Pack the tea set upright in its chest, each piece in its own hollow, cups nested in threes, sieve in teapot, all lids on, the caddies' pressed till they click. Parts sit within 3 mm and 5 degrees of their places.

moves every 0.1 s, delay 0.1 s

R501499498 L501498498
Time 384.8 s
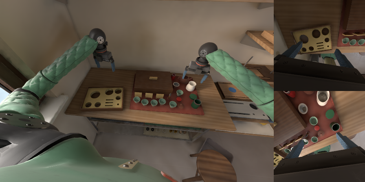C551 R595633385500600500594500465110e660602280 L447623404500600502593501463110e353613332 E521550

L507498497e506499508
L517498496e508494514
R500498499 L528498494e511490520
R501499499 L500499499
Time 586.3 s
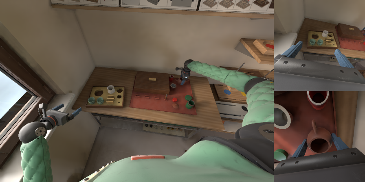C553 R615707442499600500513500599080e650601330 L402645334519549585598501478110e417676178 E487552

R500482498
R500476498
R500466498
R498459498e506484501
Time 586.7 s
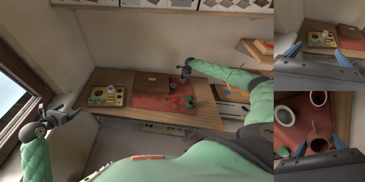C553 R615700441499600501513500599080e652599329 L402645334519549585598501478110e417676178 E487552

R496453498
R492453498
R479463495499500500500
R465472494
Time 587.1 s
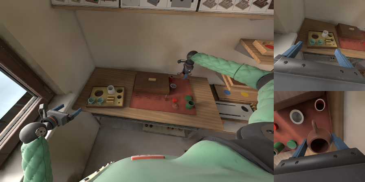C553 R611682441499600500513500599080e657591328 L402646334519549585598501478110e417676178 E487552

R454485491
R452494489e488506512
R450498489500499500500
R452498491
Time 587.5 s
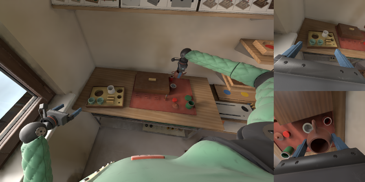C553 R592679437500600500513500599080e654592331 L402646334519549585598501478110e417676178 E487552

R453497490500499500500
R452496489500499500500
R451497490500499500500
R451498492500499500500e478510517
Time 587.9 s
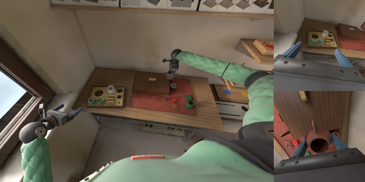C553 R576678434500600500512500599080e650595334 L402646334519549585598501478110e417676178 E487552

R450498492
R450497492500499500500
R451497490500498500500
R452497489
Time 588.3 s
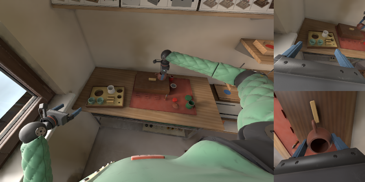C553 R553678431500600500510500600080e639600342 L402646334519549585598501478110e417676178 E487552

R453497489
R453498490500499500500e472509516
R450498490
R450498491
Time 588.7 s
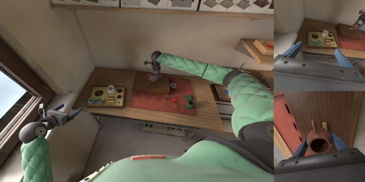C553 R536678428500600500508500600080e632603346 L402646334519549585598501478110e417676178 E487552

R451498490500499500500
R452497490
R454497490500499500500
R455498491500499500500e466507515
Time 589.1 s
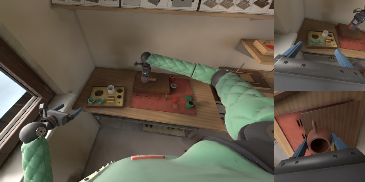C553 R517678424500600500507500600080e620607352 L403646334519549585598501478110e418676178 E487552

R453498491
R453499491501499500500
R454500490500498500500
R454499490
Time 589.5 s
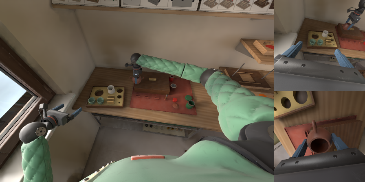C553 R496679421500600500505500600080e604611358 L403646334519549585598501478110e418676178 E487552

R452498490
R453499491501499500500
R451498491e457504510
R452498491
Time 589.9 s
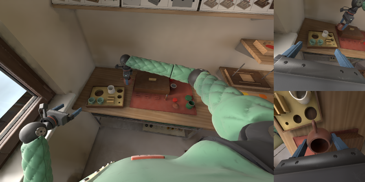C553 R476679417500600500504500600080e589614362 L403646334519549585598501478110e418676178 E487552

R452497490500499501500
R452499488
R453498490500499500500
R452498490500499500500
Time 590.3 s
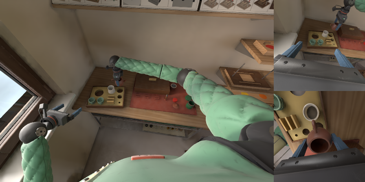C553 R457679414500600500503500600080e572616364 L403646334519549585598501478110e419676178 E487552

R452498490e452499504
R454498490501499500500
R453497490
R453498490500499501500
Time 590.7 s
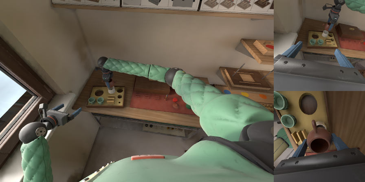C553 R439679411500600500501500600080e559615365 L403646334519549585598501478110e419676178 E487552

R454499491500499501500
R455500492
R459507492
R464517493
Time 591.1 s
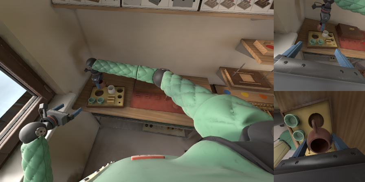C553 R420680408499600500501500600080e540615364 L403646334519549585598501478110e419676178 E487552

R478527495e466504489
R490532497
R499530500
R500525499
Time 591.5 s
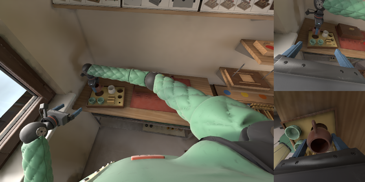C553 R411693406499600500500500600080e527619359 L404646334519549585598501478110e420676178 E487552

R501515500
R501509498
hold
R501499499
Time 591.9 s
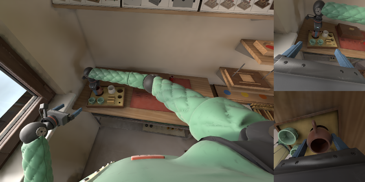C553 R411699406499600500501500600080e526621357 L404646334519549585598501478110e420676178 E487552

hold
hold
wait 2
R502497499
R503497499
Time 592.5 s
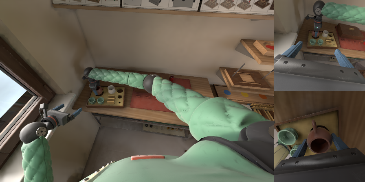C553 R411699406499600500501500600080e526621357 L404646334519549585598501478110e420676178 E487552

R503498499
hold
hold
hold
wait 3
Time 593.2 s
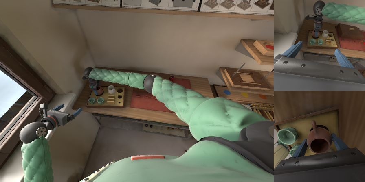C553 R412699406499600500501500600080e526621357 L404646334519549585598501478110e420676178 E487552

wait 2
R502500500
R502503500
R502506500
R501507499
R501508499
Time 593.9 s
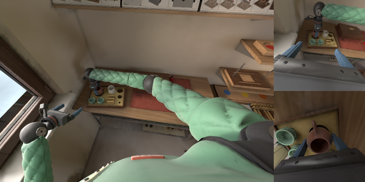C553 R412701407499600500500500600080e526622356 L404646334519549585598501478110e420676178 E487552

R500508499
R500507500
R501505499
hold
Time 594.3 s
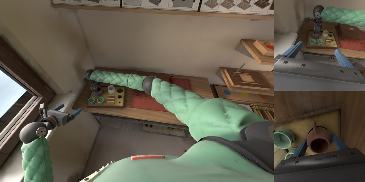C553 R412705407499600500501500600080e524623355 L404646334519549585598501478110e420676178 E487552

R502499499
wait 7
R501498499
R501499499
R501500498
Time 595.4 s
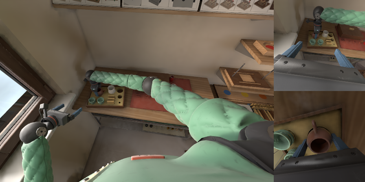C553 R412706407499600500501500600080e524623355 L404646334519549585598501478110e420676178 E487552

hold
R501499498
R501499499
R501500499
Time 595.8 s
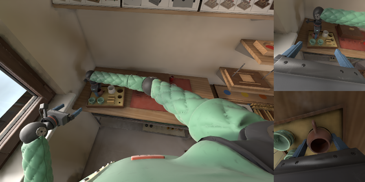C553 R412706406499600500501500600080e524623355 L404646334519549585598501478110e420676178 E487552

R501500500
hold
R501499499
R502499499
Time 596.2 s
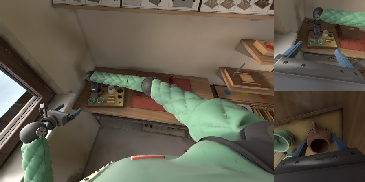C553 R412707407499600500501500600080e524624355 L404646334519549585598501478110e420676178 E487552

R502500499
hold
hold
hold
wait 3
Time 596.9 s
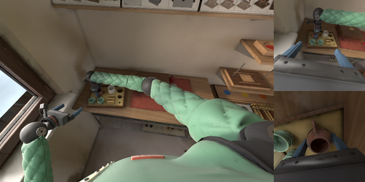C553 R412708407499600500501500600079e524624355 L404646334519549585598501478110e420676178 E487552

hold
R501498499
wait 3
R502498499500500500514
R501498499500500500509
hold
hold
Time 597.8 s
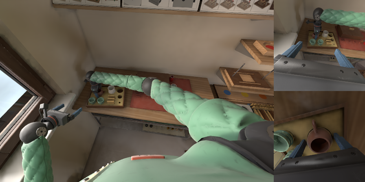C553 R412708406500600499500501600089e524624354 L404646334519549585598501478110e420676178 E487552

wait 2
R501495499
R501491499
R501483499
R502475499
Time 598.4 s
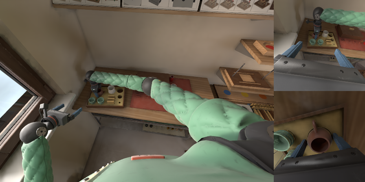C553 R412706406499600500500500600089e524623355 L404646334519549585598501478110e420676178 E487552

R502465499
R504458499
R517457501
R532461503e532488515
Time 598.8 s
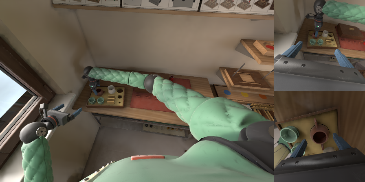C553 R413692406499600500500500600089e531619359 L404646334519549585598501478110e420676178 E487552

R546474504
R552488505500500500500
R556497505
R555499505500500500492
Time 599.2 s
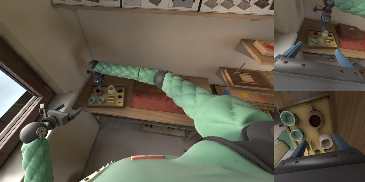C553 R428683408499600500500500600089e546618363 L404646334519549585598501478110e420676178 E487552

R554500504
R555499504e545498500
R554498505499500500492
R555499507
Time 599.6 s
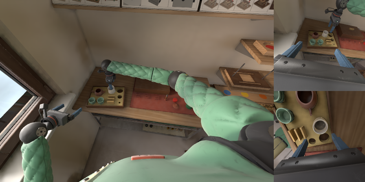C553 R450683410499600501500499600081e567619363 L403646334519549585598501478110e419676178 E487552

R556499506500500499495
R556497504
R555497503500500500500
R554497504e543493493
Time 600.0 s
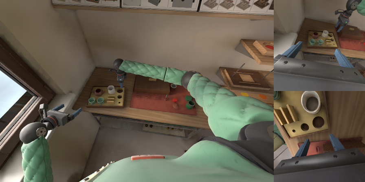C553 R471683412500600501500499600067e586618360 L403646334519549585598501478110e419676178 E487552

R553497505
R554497505
R555499505
R555499505
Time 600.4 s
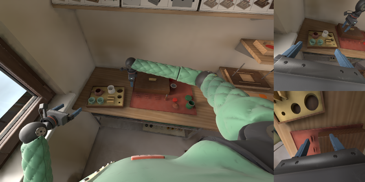C553 R496682415499600500500500600067e609613355 L403646334519549585598501478110e418676178 E487552

R554500505
R554501506e534488488
R554500506
R553499506
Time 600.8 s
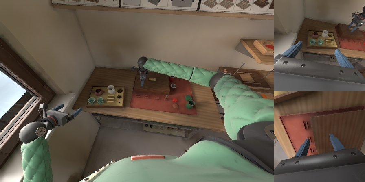C553 R515683417499600500501500600067e621610350 L403646334519549585598501478110e418676178 E487552

R552499504
R551498504
R553498504
R553498504
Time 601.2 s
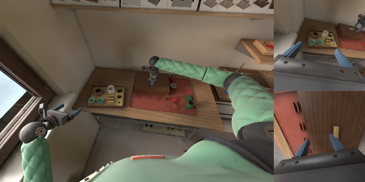C553 R540683420499600500501500600067e638604341 L403646334519549585598501478110e417676178 E487552

R552498504
R554498505e523485486
R551499505
R552500506
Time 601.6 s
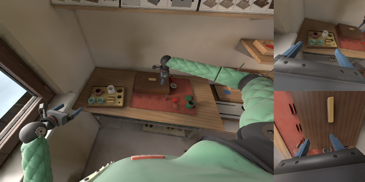C553 R559683421499600500500500600067e647599335 L402646334519549585598501478110e417676178 E487552

R551501505
R552501504
R546508503
R536517502
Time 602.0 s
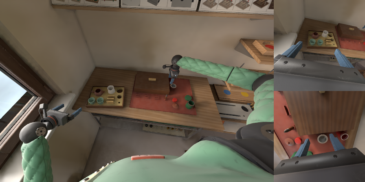C553 R581684424499600500500500600067e656594328 L402646334519549585598501478110e417676178 E487552

R521523500
R509523500
R501519498
R499511498e494504505
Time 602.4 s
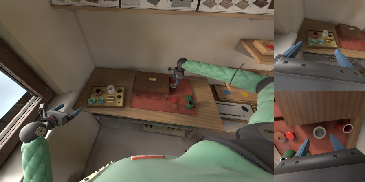C553 R591694425499600500501500600067e656597326 L402646334519549585598501478110e417676178 E487552

hold
R500499499
hold
hold
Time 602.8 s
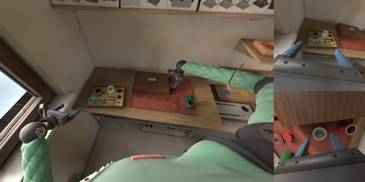C553 R591696425499600500501500600067e656596326 L402646334519549585598501478110e417676178 E487552

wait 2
R498498499
R497498499
R497498499
hold
